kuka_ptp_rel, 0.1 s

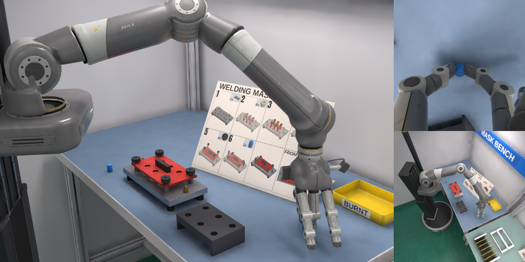R joints -20 73 -45 76 40 64 30, 705 -79 33, 0 0 -100, 8 -100 0, 11, tips 0 -17 175, 30 122 159, 0 17 177, -30 122 160. Torso joints 892. Base. Camera 397 -1122 685, 4 93 -36, 100 -5 -3

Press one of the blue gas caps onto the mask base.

PTP_REL {A1 -0.87, A2 -2.76, A3 0.35, A4 2.85, A5 -1.01, A6 -0.81, A7 -5.28}
GRIP(0.0)
SET_thumb({thumb_x 0.0, thumb_y 1.7, thumb_z -0.8})
SET_index({index_x 0.0, index_y -2.5, index_z 1.6})
SET_middle({middle_x 0.0, middle_y -1.8, middle_z -1.6})
SET_ring({ring_x 0.0, ring_y -2.6, ring_z 1.8})
